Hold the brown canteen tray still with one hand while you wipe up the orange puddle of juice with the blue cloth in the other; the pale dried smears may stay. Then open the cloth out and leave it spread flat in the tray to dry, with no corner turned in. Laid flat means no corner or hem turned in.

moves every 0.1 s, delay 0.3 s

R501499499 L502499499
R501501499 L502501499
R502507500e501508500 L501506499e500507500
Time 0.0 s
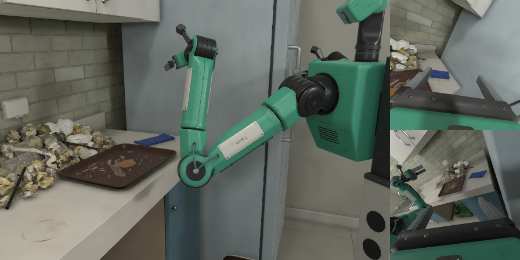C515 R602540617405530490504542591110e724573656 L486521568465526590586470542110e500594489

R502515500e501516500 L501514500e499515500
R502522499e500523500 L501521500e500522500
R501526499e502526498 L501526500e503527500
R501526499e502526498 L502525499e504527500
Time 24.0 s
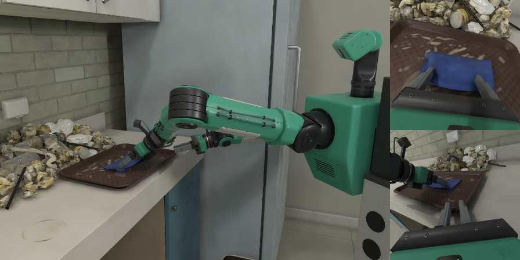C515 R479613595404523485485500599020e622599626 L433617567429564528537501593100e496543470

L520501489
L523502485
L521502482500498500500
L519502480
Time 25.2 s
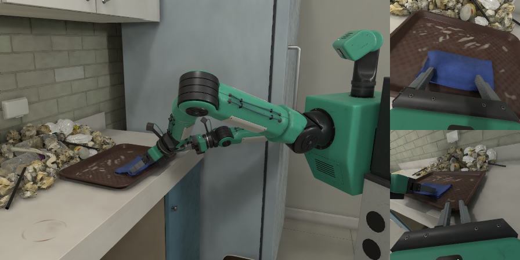C515 R479613595404523485485500599020e622599626 L445617557427564525533500594100e503533465

R501503500 L490507504
hold
R502503500
hold
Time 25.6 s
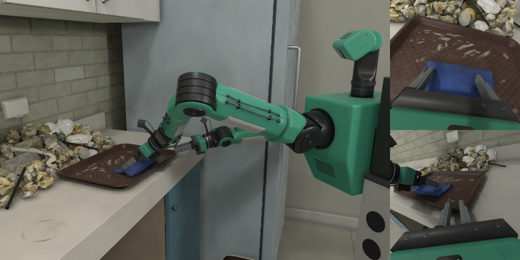C515 R479613595404523485485500599020e622599626 L438616559429565526534500594100e501534467

hold
hold
L501501500
L501504500
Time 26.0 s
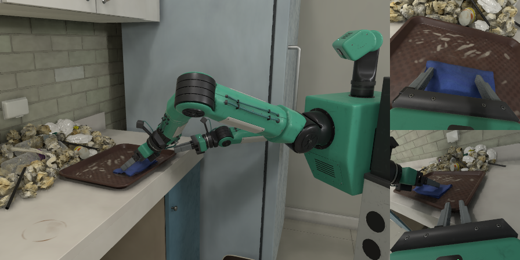C515 R479613595404523485485500599020e622599626 L438616559429565526534500594100e501534467

L501505500500501501500
L501499500500500500500
hold
hold
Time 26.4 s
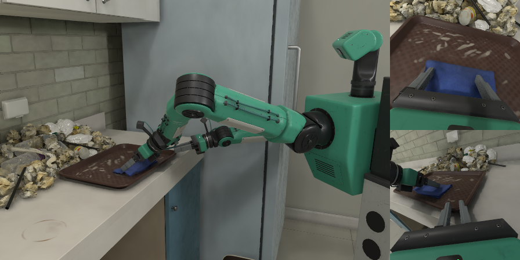C515 R479613595404523485485500599020e622599626 L437617559428565526534501594100e501535467

hold
hold
hold
hold
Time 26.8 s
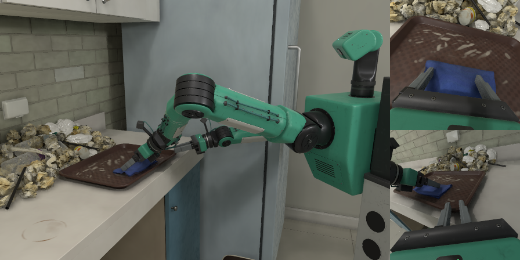C515 R479613595404523485485500599020e622599626 L438617559428565525534501594100e500535467

R502504500 L494500503501501500500
L484501507502501501500
L478502509
L476502509501501500500
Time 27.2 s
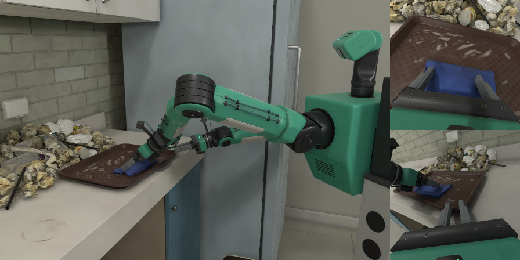C515 R479613595404523485485500599020e622599626 L437617559428565525534501594100e500535467

L476501510
L477502511501502500500
L482502515
L490501520
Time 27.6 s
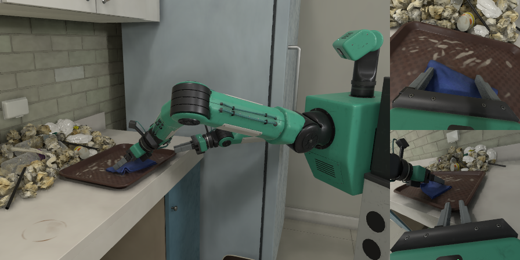C515 R479613595404523485485500599020e622599626 L428617563428564527535500594100e498540469

L501502522
L511502520
L519502512
R501503501 L523502501
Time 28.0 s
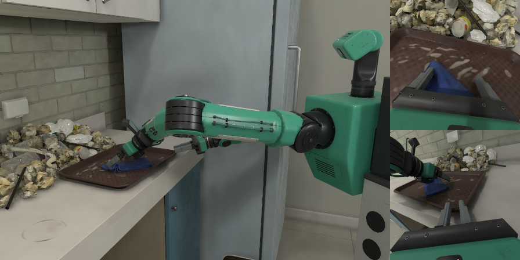C515 R479613594404523485485500599020e622599626 L422617569428564528536500593100e493550471

L524502491
L523502485
L520503480
L517503477
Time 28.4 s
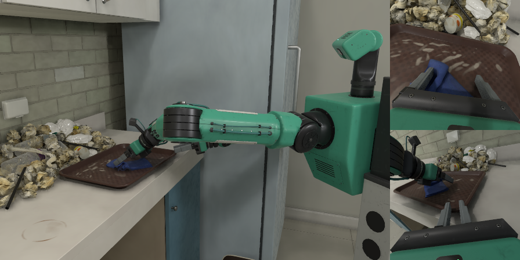C515 R479613595404523485485500599020e622599626 L429617572428563528537500593100e492555472

L515502476
R502504500 L514503476
L510503481
hold
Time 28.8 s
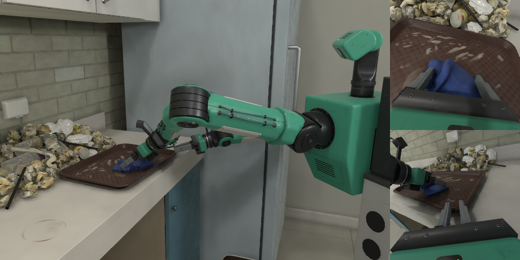C515 R479613595404523485485500599020e622599626 L437617564428563529537500593100e498540468

L502503497
R501504500
hold
L501497498500500498500
